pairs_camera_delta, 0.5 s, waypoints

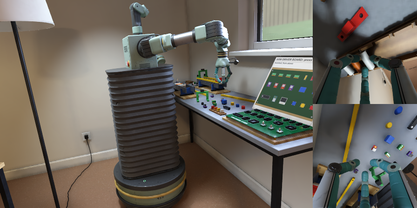R 432 -151 1397, 10 97 24, -96 16 -24, 30, tips 0 -23 147, 20 12 147, -20 12 147. L 51 -199 2136, 4 91 42, 28 39 -88, 29, tips 0 23 146, 20 -11 147, -19 -11 147. Base. Camera 1093, -10 -97 -24

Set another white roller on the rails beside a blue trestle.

R: position x=+0 y=+0 z=+0 grip=+1 index index_x=+0 index_y=+0 index_z=+0 middle middle_x=+0 middle_y=+0 middle_z=+0 | L: position x=+1 y=+5 z=+1 rotation rx=+0.0 ry=+0.1 rz=-0.1 grip=-1 thumb thumb_x=+0 thumb_y=+0 thumb_z=+0 index index_x=-1 index_y=+0 index_z=+0 middle middle_x=+0 middle_y=+0 middle_z=+0 | base forward=+0 left=+0 turn_left=+0.0
